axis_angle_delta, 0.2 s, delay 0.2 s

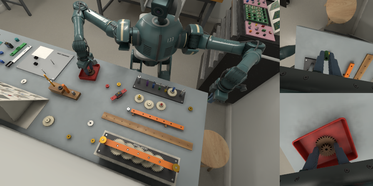R 195 -442 25, 0 0 -100, 96 -30 0, 41. L 431 285 139, 0 0 -100, 96 -29 0, 13. Base. Camera 791 -119 785, -50 3 -86, -3 100 5

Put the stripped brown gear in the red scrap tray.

right position: 0.1 0.1 0.8; gripper: 4.6
left position: 0.0 0.0 0.6; rotation: -0.29 -0.95 -0.10 0.1; gripper: 0.0
base: 0.0 0.0 0.0
